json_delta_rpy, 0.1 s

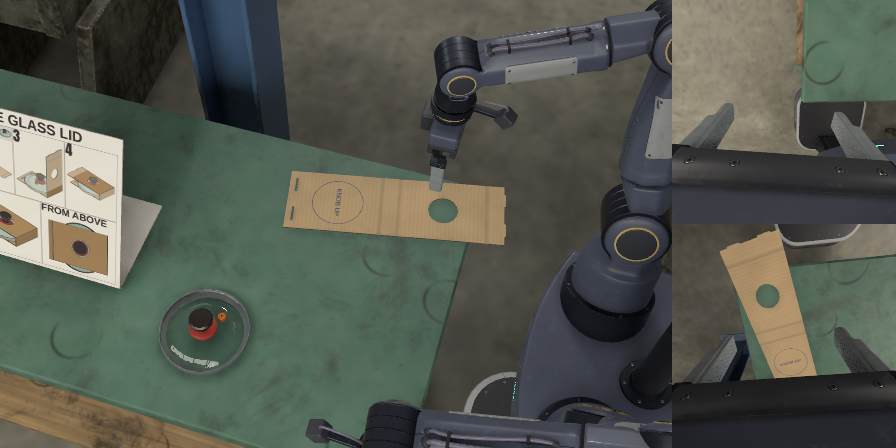R 394 -208 225, 0 0 -100, 0 100 0, 110. L 363 344 200, 12 -2 -99, -10 -100 1, 110. Camera 290 665 1394, 17 -50 -85, -95 -30 -1

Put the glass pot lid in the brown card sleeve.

{"left": {"position": {"x": 18.3, "y": -4.8, "z": 1.4}, "rotation": {"roll": -0.3, "pitch": -1.8, "yaw": -1.7}}}
